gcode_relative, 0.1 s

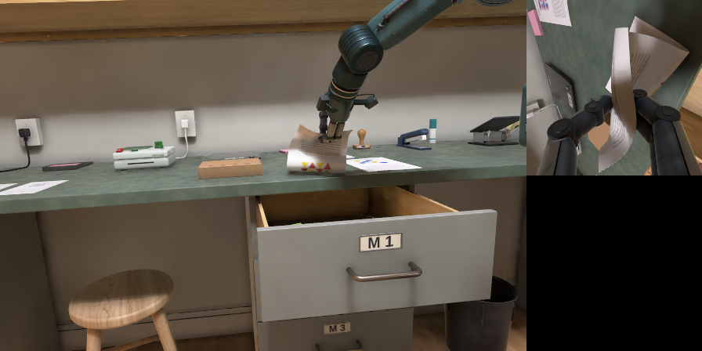R 537 322 281, 69 11 -71, -71 -11 -70, 0, tips 0 -7 122, 10 6 122, -10 6 122. Camera -228 532 336, 98 -8 -18, -9 -99 -5

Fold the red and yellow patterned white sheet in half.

G91 G1 X-3.7 Y0.2 Z-7.9 A0.9 B-5.1 C1.3 S0.0
